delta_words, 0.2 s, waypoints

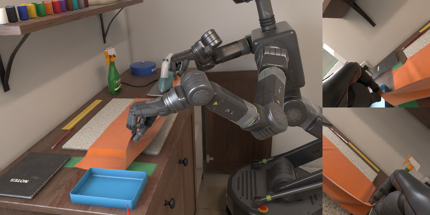R 31 392 1293, -33 94 1, -94 -33 1, 0, tips 7 41 123, 18 45 124, 6 45 63, -10 42 57, -22 42 51. L -103 390 761, -43 90 -6, 90 42 -13, 0, tips 9 -41 125, 18 -49 125, 6 -45 63, -10 -43 55, -22 -42 50. Camera 1301, -3 38 93, 100 7 0

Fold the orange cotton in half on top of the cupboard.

R left 58 up 3 away 16 tipright 7t510517494i503485493m500500502r499501500l500500500 L left 58 up 2 away 16 tipnear 3 ccw 6 tipright 4t507479493i502518492m500500500r500501501l501500500
